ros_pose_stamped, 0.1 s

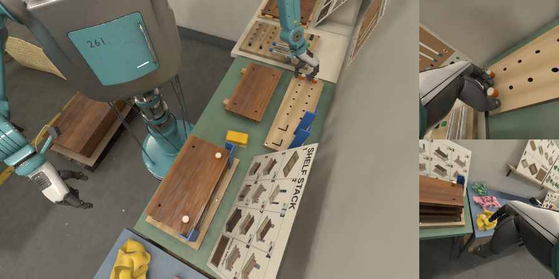R 437 -230 221, 2 25 -97, 100 5 3, 50, tips 15 2 124, 15 91 126, 6 43 74. L 213 695 43, 0 0 -100, -52 -85 0, 36, tips 15 -21 124, 24 -73 125, 6 -72 126. Base. Camera 715 79 808, -44 12 -89, 38 92 -6
right_pose: {position: {x: 0.4367, y: -0.2304, z: 0.2209}, orientation: {x: -0.684, y: -0.719, z: -0.097, w: 0.078}}
right_gripper: {position: 0.0496}
right_thumb: {thumb_x: 0.0154, thumb_y: 0.0025, thumb_z: 0.1244}
right_index: {index_x: 0.0151, index_y: 0.0907, index_z: 0.1258}
right_middle: {middle_x: 0.0059, middle_y: 0.0434, middle_z: 0.0741}
left_pose: {position: {x: 0.2129, y: 0.6951, z: 0.0432}, orientation: {x: 0.962, y: -0.272, z: 0.000, w: 0.001}}
left_gripper: {position: 0.0362}
left_thumb: {thumb_x: 0.0153, thumb_y: -0.0212, thumb_z: 0.1243}
left_index: {index_x: 0.0240, index_y: -0.0725, index_z: 0.1251}
left_middle: {middle_x: 0.0064, middle_y: -0.0721, middle_z: 0.1256}
base: {forward: 0.0000, left: 0.0000, turn_left: 0.000}

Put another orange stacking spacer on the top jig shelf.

right_pose: {position: {x: 0.4367, y: -0.2305, z: 0.2209}, orientation: {x: -0.684, y: -0.719, z: -0.097, w: 0.078}}
right_gripper: {position: 0.0491}
right_thumb: {thumb_x: 0.0157, thumb_y: 0.0025, thumb_z: 0.1244}
right_index: {index_x: 0.0159, index_y: 0.0906, index_z: 0.1251}
right_middle: {middle_x: 0.0059, middle_y: 0.0435, middle_z: 0.0742}
left_pose: {position: {x: 0.2130, y: 0.6951, z: 0.0434}, orientation: {x: 0.962, y: -0.272, z: 0.000, w: 0.001}}
left_gripper: {position: 0.0294}
left_thumb: {thumb_x: 0.0153, thumb_y: -0.0262, thumb_z: 0.1243}
left_index: {index_x: 0.0240, index_y: -0.0685, index_z: 0.1251}
left_middle: {middle_x: 0.0063, middle_y: -0.0661, middle_z: 0.1256}
